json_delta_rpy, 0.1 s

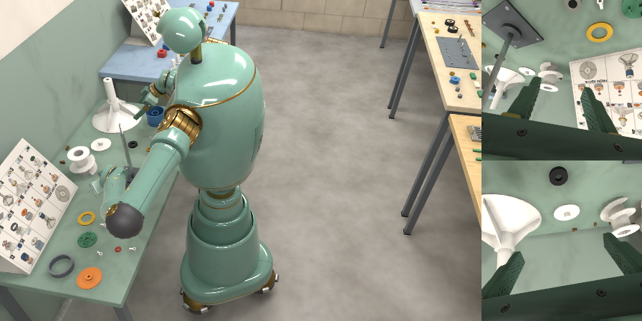R 424 -242 921, 69 15 -71, -21 98 0, 110. L 369 231 931, 54 -45 -71, 64 77 0, 56. Base. Camera -294 1119 1992, 13 -72 -69, -98 -19 0

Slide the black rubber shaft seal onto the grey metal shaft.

{"right": {"position": {"x": 0.1, "y": 0.0, "z": -9.5}}, "left": {"position": {"x": 0.0, "y": 0.1, "z": -9.5}}}
